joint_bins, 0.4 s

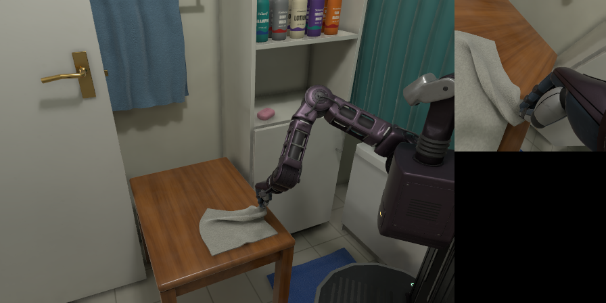R joints 116 8 -132 111 -105 75 -38, 484 -43 578, 3 -2 -100, 77 -64 3, 0, tips 13 28 103, 17 36 103, 3 41 105, -10 38 103, -23 40 92. Torso joints 294. Camera 239 829 1299, 34 -80 -49, -92 -38 -2

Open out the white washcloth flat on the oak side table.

127 126 129 128 129 130 130 1 128 128 128 128 128 128 128 128 128 128 128 128 128 128 128 128
